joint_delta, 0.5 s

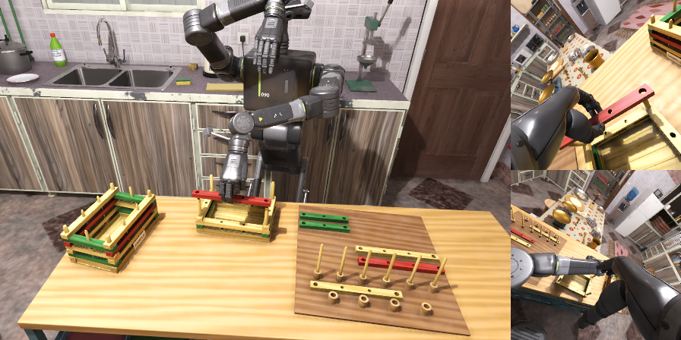R joints 129 7 -71 87 -89 109 -100, 367 47 503, 0 0 -100, 100 0 0, 96, tips 15 -12 123, 21 106 124, 4 106 125, -13 107 122, -28 104 102. L joints 95 4 -100 58 65 -67 67, 642 -14 166, -1 0 -100, -100 -8 1, 17, tips 15 -30 124, 24 -62 126, 7 -62 125, -10 -42 56, -22 -41 51. Torso joints 349. Base. Camera 1446 273 806, -82 -21 -54, -26 97 2

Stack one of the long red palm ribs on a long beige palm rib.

Rt500500500 L493511493526476507536485t501489497i498506498m500505498r500500500l500500501
